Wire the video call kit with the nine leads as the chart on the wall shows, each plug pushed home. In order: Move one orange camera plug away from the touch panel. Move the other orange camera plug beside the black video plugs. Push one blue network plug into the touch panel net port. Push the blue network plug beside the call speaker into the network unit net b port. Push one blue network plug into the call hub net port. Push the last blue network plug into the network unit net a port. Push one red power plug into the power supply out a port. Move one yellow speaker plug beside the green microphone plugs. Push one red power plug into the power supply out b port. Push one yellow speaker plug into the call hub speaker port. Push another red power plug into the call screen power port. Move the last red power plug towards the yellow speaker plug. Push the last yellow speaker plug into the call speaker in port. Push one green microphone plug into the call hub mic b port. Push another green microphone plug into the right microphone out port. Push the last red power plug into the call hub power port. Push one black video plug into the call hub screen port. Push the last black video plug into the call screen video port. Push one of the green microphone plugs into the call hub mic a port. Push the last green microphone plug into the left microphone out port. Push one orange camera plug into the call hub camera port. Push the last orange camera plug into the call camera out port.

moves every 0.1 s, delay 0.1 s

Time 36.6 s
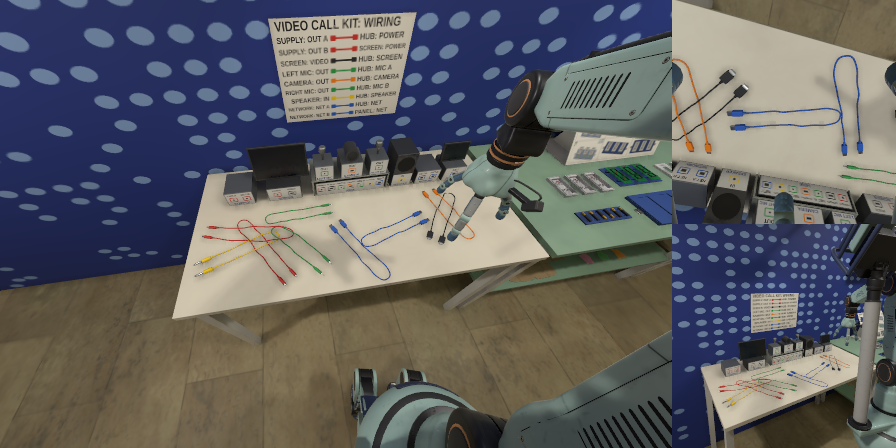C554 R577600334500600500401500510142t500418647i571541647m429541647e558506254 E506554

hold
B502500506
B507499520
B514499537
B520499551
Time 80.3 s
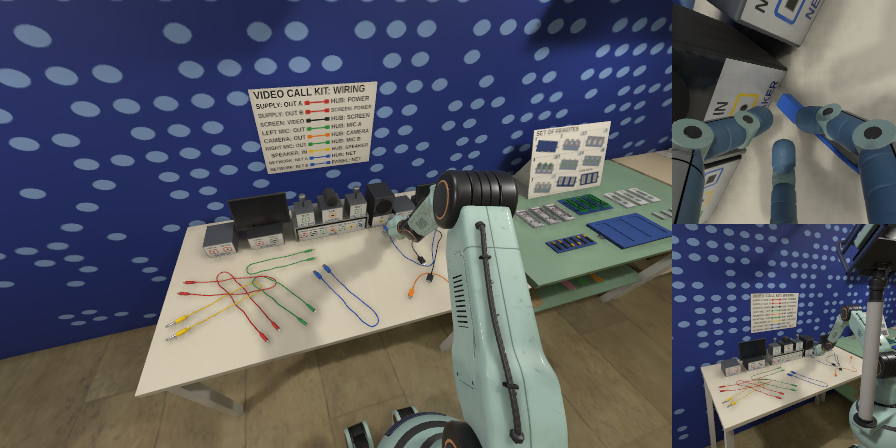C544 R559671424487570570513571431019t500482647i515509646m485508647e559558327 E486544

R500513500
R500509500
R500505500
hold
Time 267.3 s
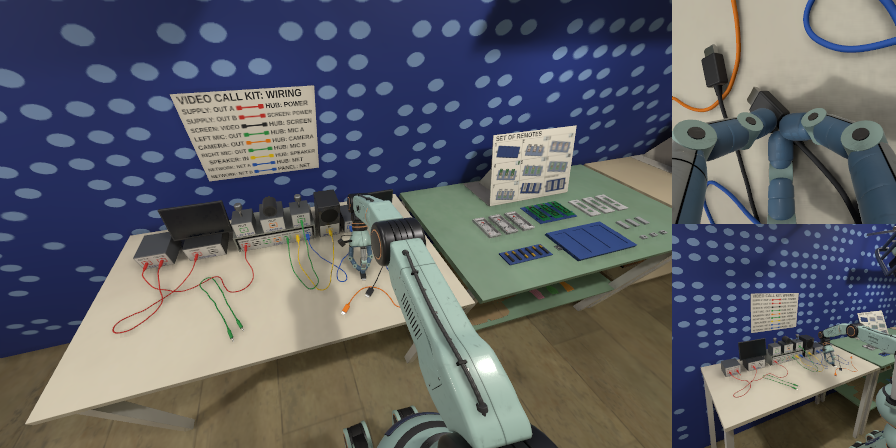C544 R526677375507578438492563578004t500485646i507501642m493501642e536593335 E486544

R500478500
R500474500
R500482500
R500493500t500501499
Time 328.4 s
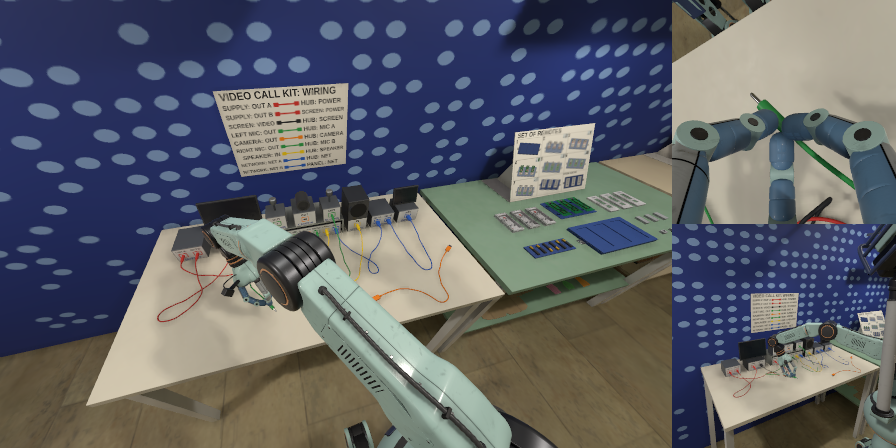C544 R448659335539586467429551549004t500486646i508503642m492502642e485576305 E486544

R503488525507470511500
R503489522506469509500
R503490520506469507500
R503491518506469505500
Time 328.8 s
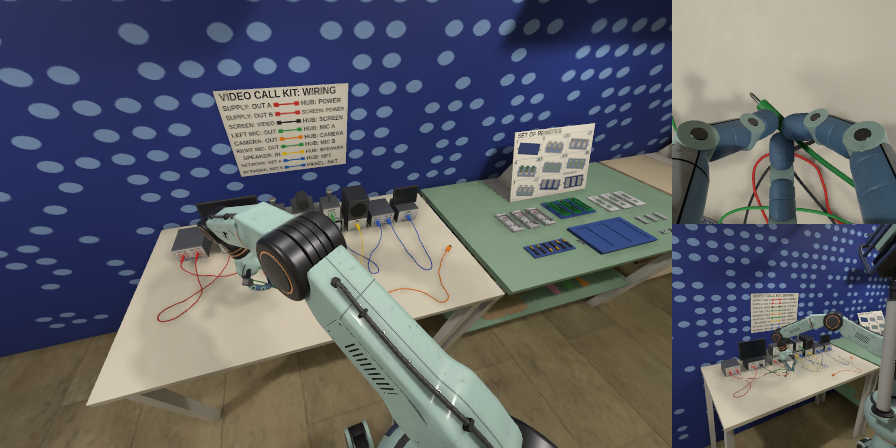C544 R449655347534594493407535515004t500486646i508503642m493503642e489562302 E486544

R503491518505469504500
R502491518505468503500
R502492518505468502500
R501493518505468501500
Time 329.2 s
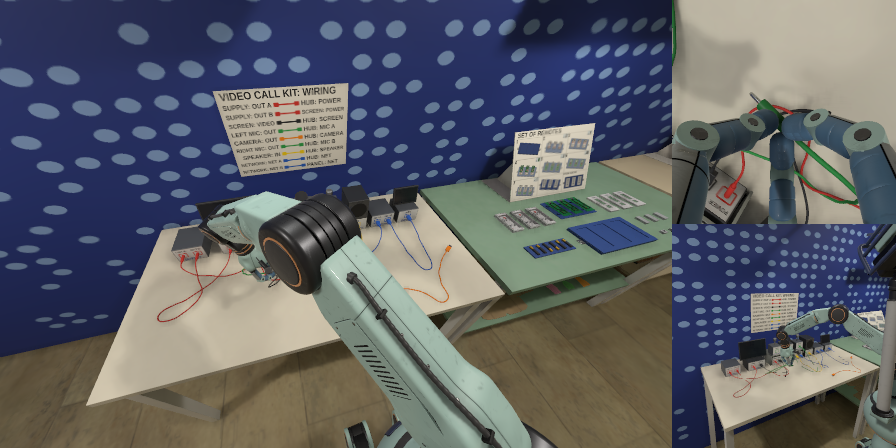C544 R450651355527595515409530472004t500486646i508503642m492503642e493552299 E486544

R501493518505469500500
R501493519505468499500
R501494519505468498500
R501495519505469497500
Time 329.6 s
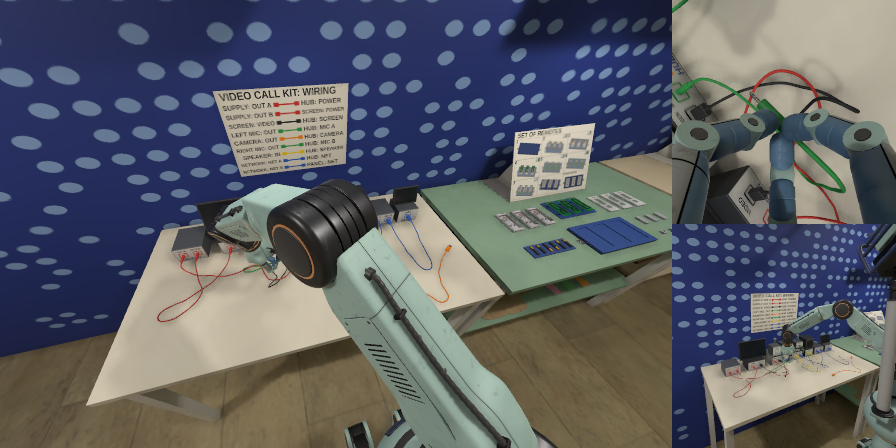C544 R450648364516593532432534435004t500486646i507503642m492503642e498546297 E486544

R500495520506469497500
R499495522506469497500
R499496523507469495500
R498497525508469495500
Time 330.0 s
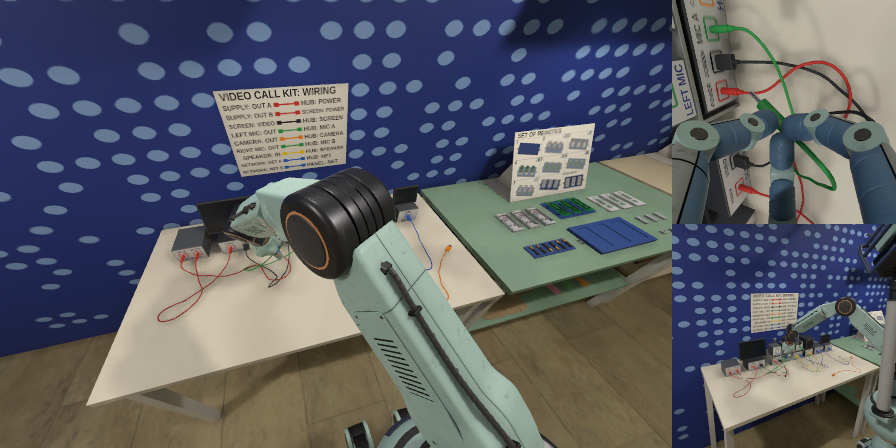C544 R450646374503590544471543414004t500486646i507503642m492503642e502542298 E486544

R497498527508469495500
R497500531508471494500
R497503535509474494500
R496507534507484497500
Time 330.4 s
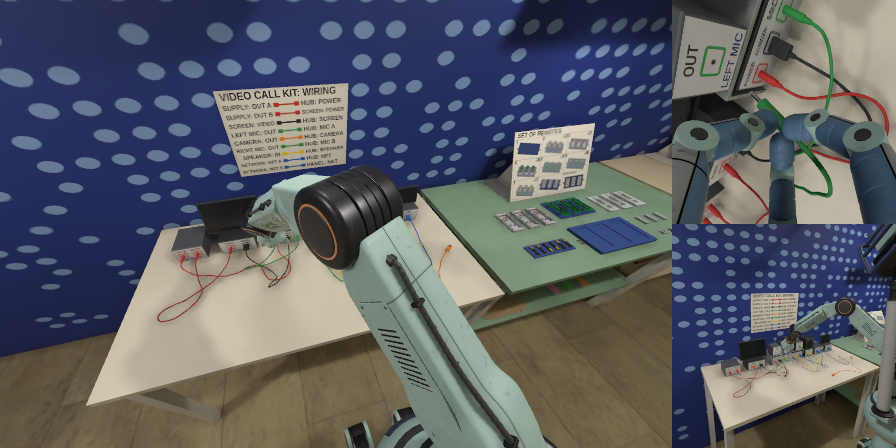C544 R448645387488584553515554417004t500486646i507503642m492503642e505543301 E486544

R497509527
R498506516501499501500
hold
hold
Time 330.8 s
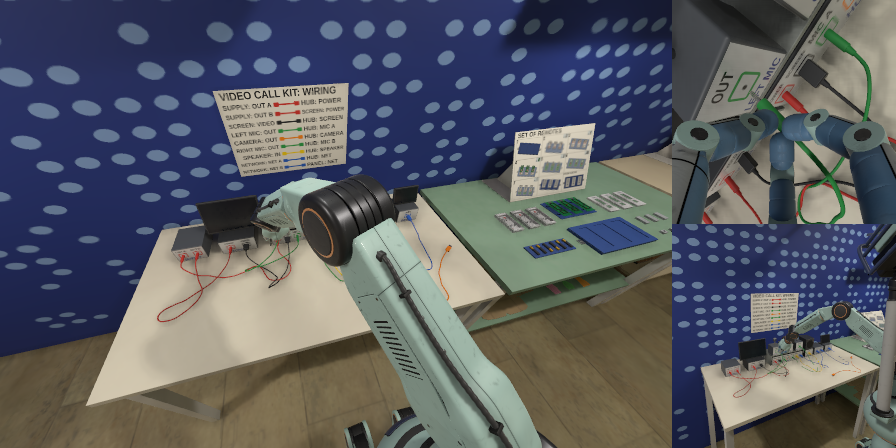C544 R447648396484582555524557421004t500486646i507503642m492503642e505549306 E486544

hold
hold
hold
R500500502498498500500
R500499504495495500500
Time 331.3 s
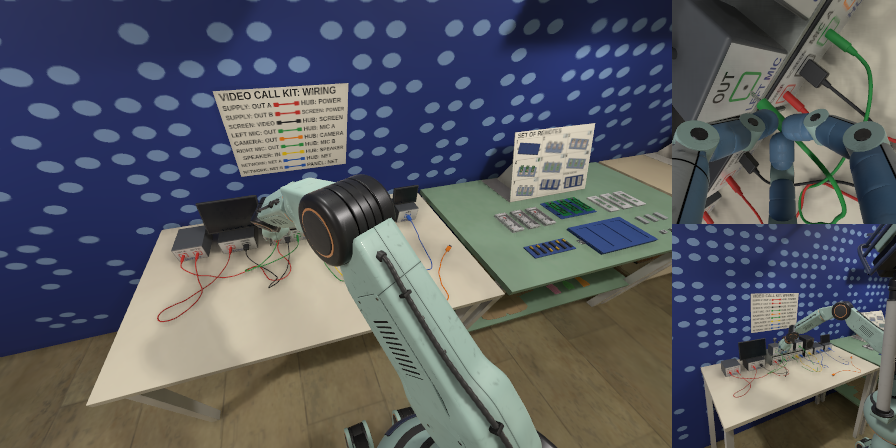C544 R447648396484582555523557421004t500486646i507503642m492503642e505549307 E486544

R499499505
R499499505
R499500505
R499500506
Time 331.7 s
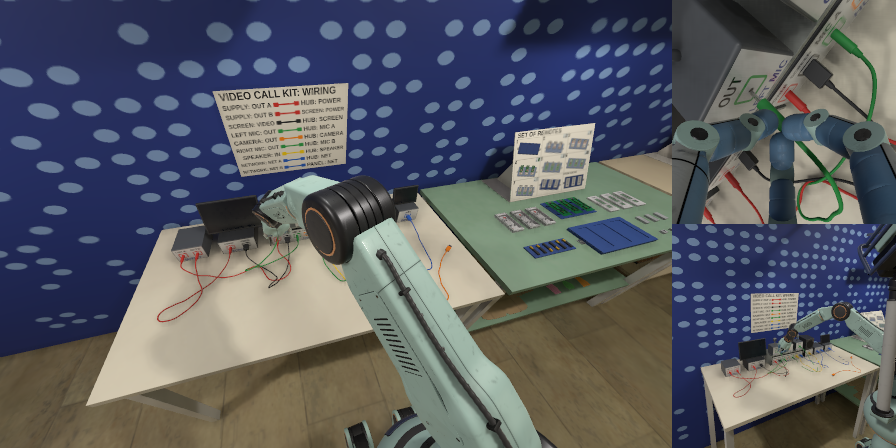C544 R446648398482584550527554420004t500486646i507503642m492503642e505551308 E486544

R499500505
hold
hold
hold
